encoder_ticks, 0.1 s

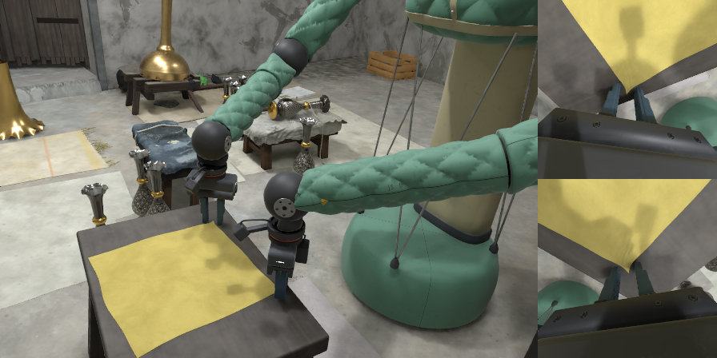R joints 36 12 -55 67 35 -83 -10, 787 -10 472, 0 0 -100, 78 -62 0, 26. L joints 42 38 -71 79 55 -71 2, 754 273 472, 0 0 -100, -62 -78 0, 25. Torso joints 646. Camera 1108 817 1055, -44 -77 -47, -88 47 5
2456,2181,1424,2814,2447,1104,1937,26,2521,2482,1242,2945,2676,1244,2068,25,646

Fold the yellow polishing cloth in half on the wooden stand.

2456,2178,1424,2809,2448,1106,1936,20,2521,2478,1242,2940,2676,1245,2067,20,645
